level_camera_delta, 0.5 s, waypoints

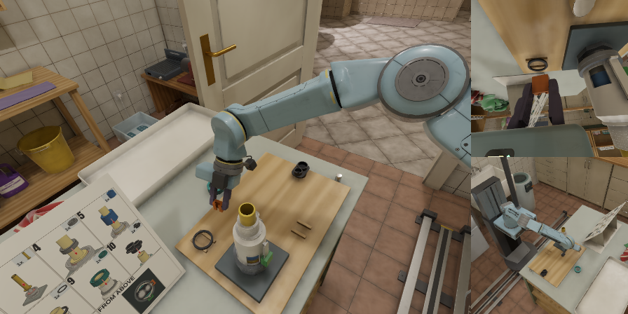R -74 488 363, -21 89 -39, 88 0 -47, 24. Camera 603, -6 68 73, 100 9 0

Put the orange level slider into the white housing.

R595419464499518499476
